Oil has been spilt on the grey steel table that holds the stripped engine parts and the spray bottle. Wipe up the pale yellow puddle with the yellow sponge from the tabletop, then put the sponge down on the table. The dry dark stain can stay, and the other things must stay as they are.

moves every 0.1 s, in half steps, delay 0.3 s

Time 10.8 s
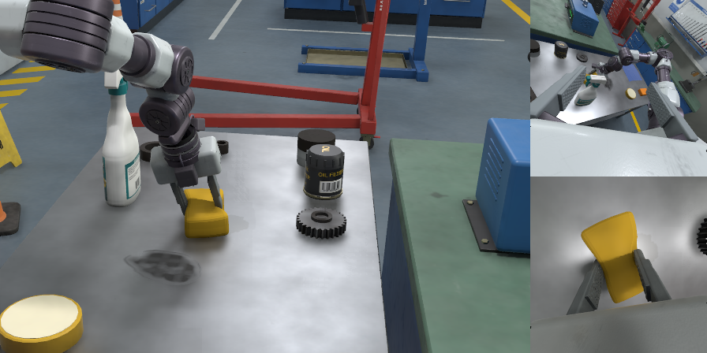C524 R476645536521593530597477501048e441547465 L405537585572529437446466423104e333534685

R565498482e515520513
R570498501e529518527
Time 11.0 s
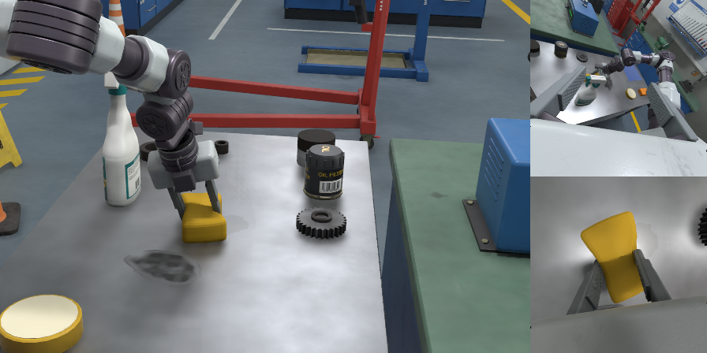C524 R477645530522593530597477501048e438546462 L405537585572529437446466423104e333534685

R567496510e536484545
R551480505500504498500
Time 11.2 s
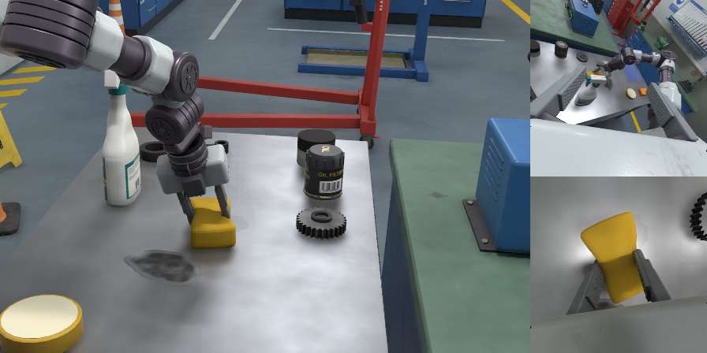C524 R482645527521593530597477501048e437545462 L405537586572529437446466423104e333534686

R535460487500510498500
R526446457500516498500
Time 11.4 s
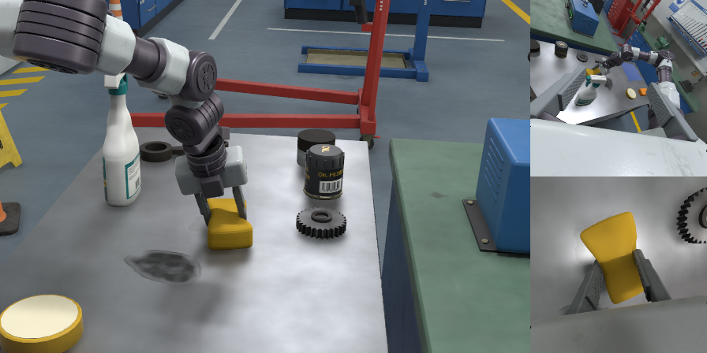C524 R490645527521593529598478501048e440547464 L405537585572529437446466423104e333534685

R524446435500520500500
R532462411500522500500
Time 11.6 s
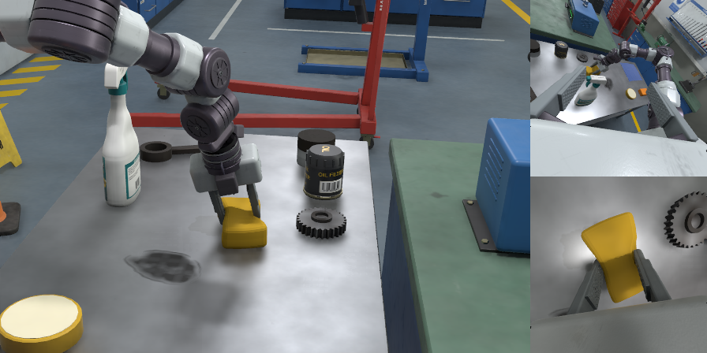C524 R495643528521593529597478500048e443544468 L405537586572529437446466423104e333534685

R536482394500524500500
R539498386500524500500
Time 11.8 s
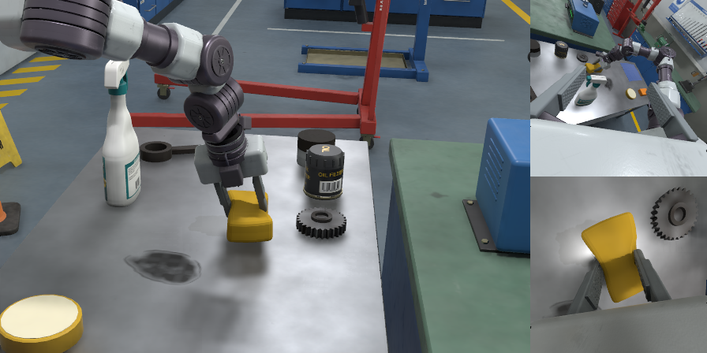C524 R497638523523593528597477494048e441543466 L405537586572529437446466423104e333534685

R541500386498526500500
R538504392498524498500
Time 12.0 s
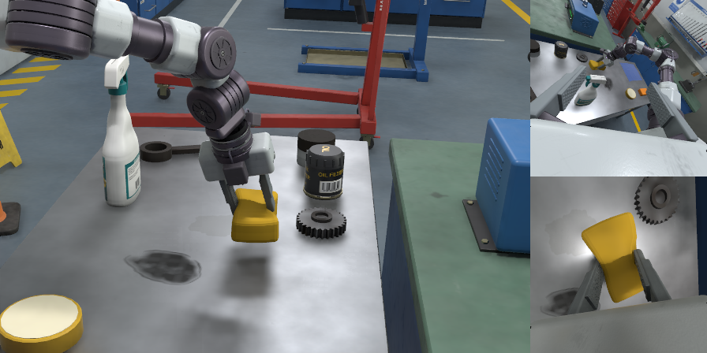C524 R501635514525593526597478486048e438543463 L405537585572529437446466423104e333534685

R529506409500520498500
R517506444500512498500
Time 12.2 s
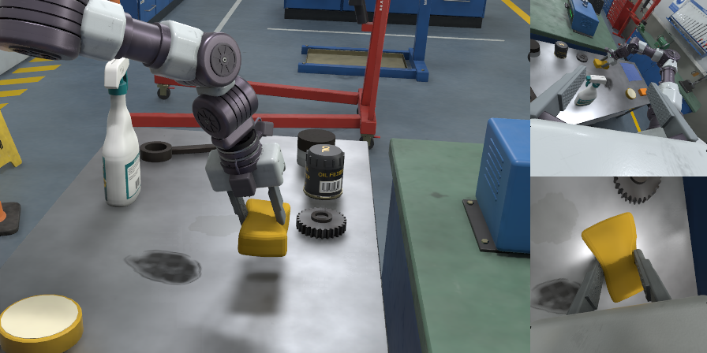C524 R505635503527593524595478479048e435542461 L405537585572529437446466423104e333534685

hold
hold
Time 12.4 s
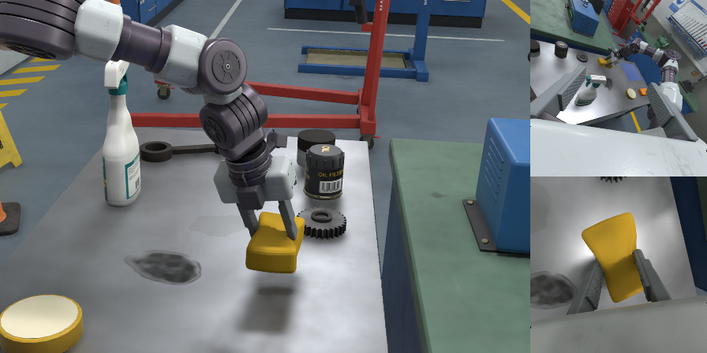C524 R509636493529593521593478471048e434541460 L405537586572529437446466423104e333534686

R496498502
hold
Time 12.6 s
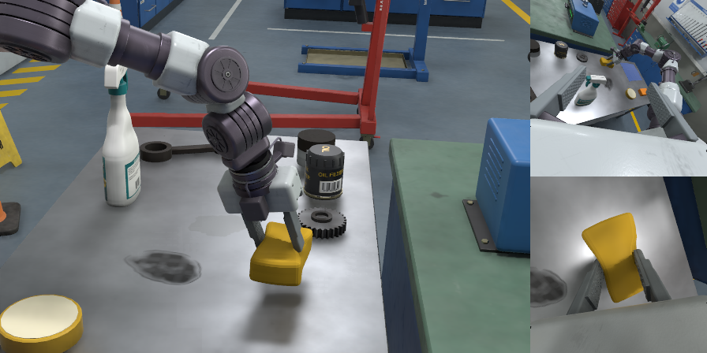C524 R511637488530593521592477468048e434542460 L405537585572529437446466423104e333534686

hold
R496512500
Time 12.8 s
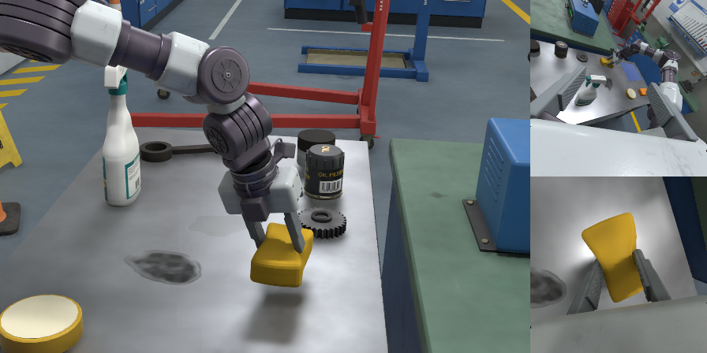C524 R511637488530593520592477468048e434542460 L405537586572529437446466423104e333534686

R496528500
R496536500
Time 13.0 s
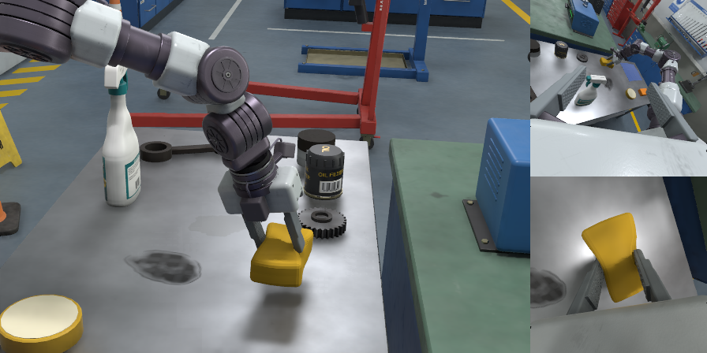C524 R511637488530593520592477468048e434542460 L405537586572529437446466423104e332534686

R498532498500500500532
R496518500
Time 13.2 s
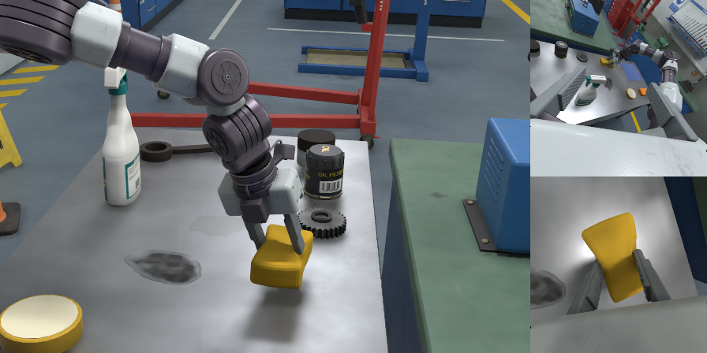C524 R511638488530593520592477468048e434542460 L405537586572529437446466423104e333534686

R496502500
hold
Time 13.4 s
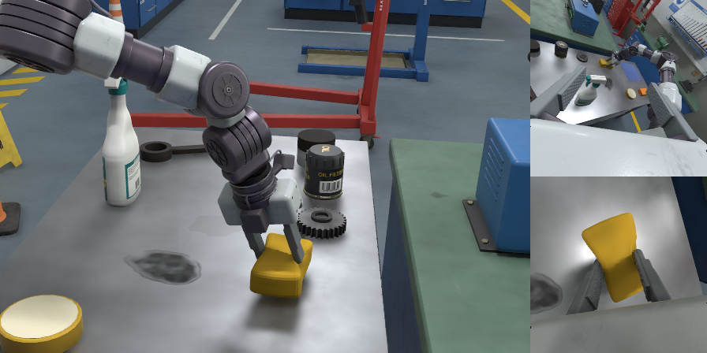C524 R511642488530593520592477468048e435545459 L405537586572529437446466423104e333534686

hold
hold
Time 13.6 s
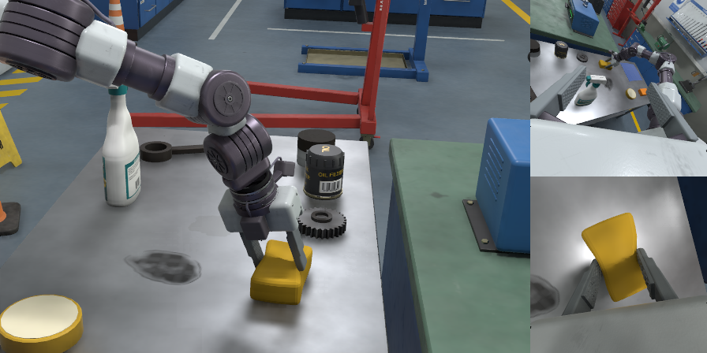C524 R511644488530593520592477468060e435547460 L405537585572529437446466423104e333534686

hold
hold
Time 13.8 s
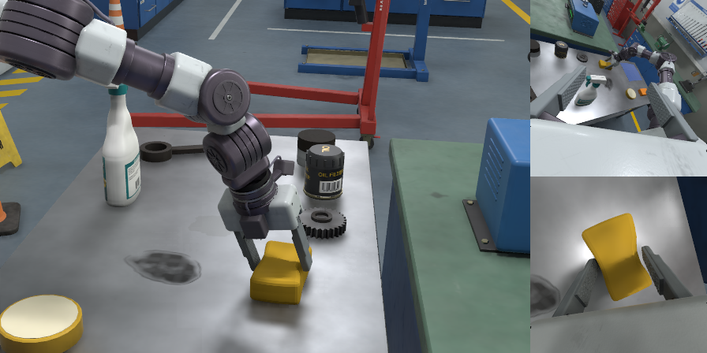C524 R511644488530593520592477468078e435547459 L405537586572529437446466423104e332534686

hold
hold
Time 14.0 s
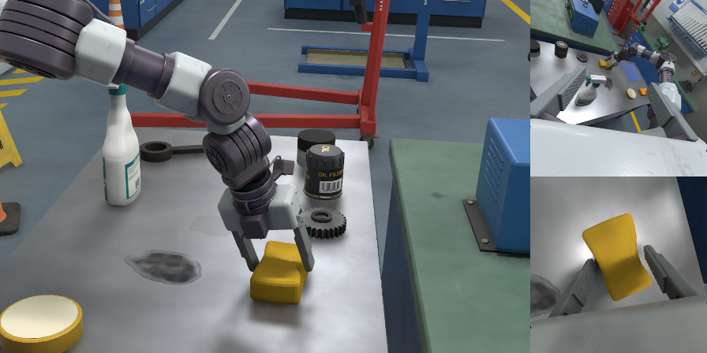C524 R511644488530593520592477468080e435547459 L405537586572529437446466423104e333534686

R496468498500500500510
R494438499500500500518
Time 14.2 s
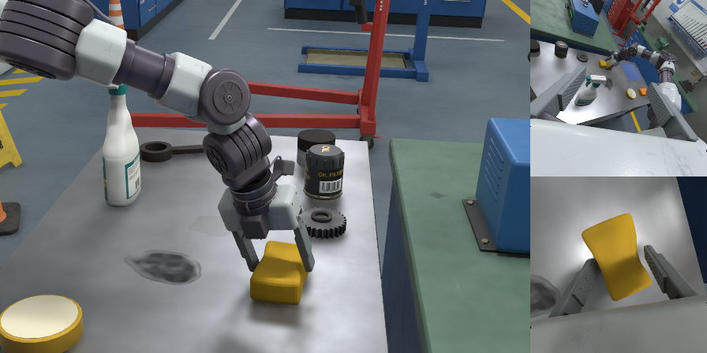C524 R511644488530593520592477468080e435547459 L405537586572529437446466423104e333534686

R487412493
R475408488500500500515
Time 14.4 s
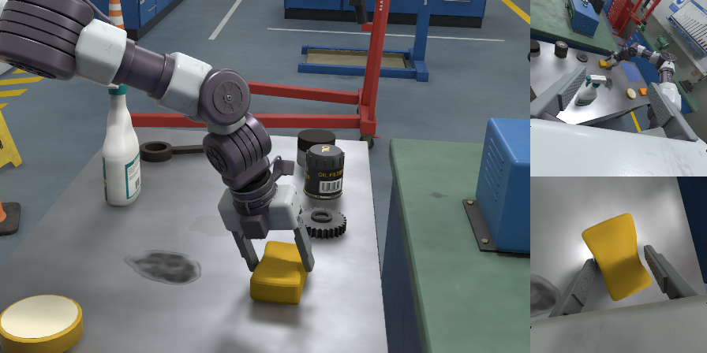C524 R511644488530593520592477468080e435547459 L405537586572529437446466423104e333534686

R468404481
R464410477500500500503
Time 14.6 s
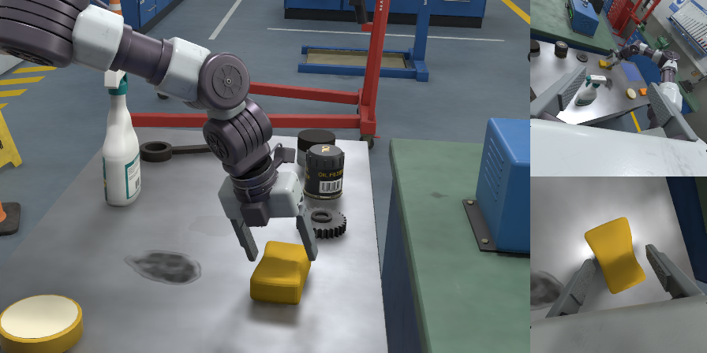C524 R511637488530593520592477468090e434543460 L405537585572529437446466423104e333534686

R466422477
R472438483
